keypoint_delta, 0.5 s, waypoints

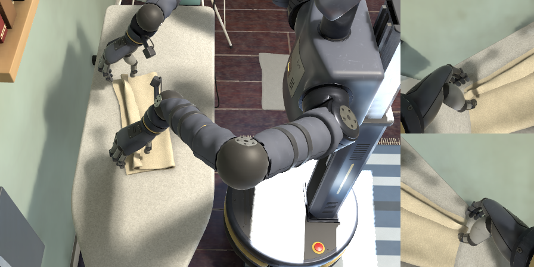R -230 1085 942, 0 100 0, -98 0 -20, 50, tips 15 15 124, 21 79 125, 4 79 125, -13 80 122, -27 82 109. L -171 1084 673, 0 100 0, 98 0 21, 50, tips 15 -14 124, 21 -79 125, 4 -79 125, -13 -80 122, -28 -82 109. Camera 2011, 0 83 56, 100 0 0

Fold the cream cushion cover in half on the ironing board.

R520406504495499499504499500t500500500i500500500m500500500r500500500l500500500 L520406504496499500504499502t500500500i500500500m500501500r500500500l500501500
